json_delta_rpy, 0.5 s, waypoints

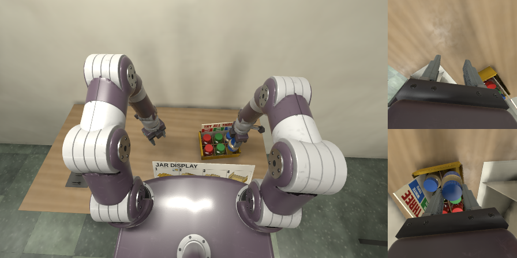R 386 -202 153, 0 0 -100, -99 -12 0, 45. L 380 193 173, 1 0 -100, 72 -70 0, 55. Base. Camera 10 2 909, 51 1 -86, 3 -100 0

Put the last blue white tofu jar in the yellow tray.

{"right": {"position": {"x": 1.6, "y": 1.1, "z": -4.8}, "rotation": {"roll": 0.0, "pitch": -0.4, "yaw": 1.0}, "grip": 0.42}, "left": {"position": {"x": 0.1, "y": -0.1, "z": 0.0}}}
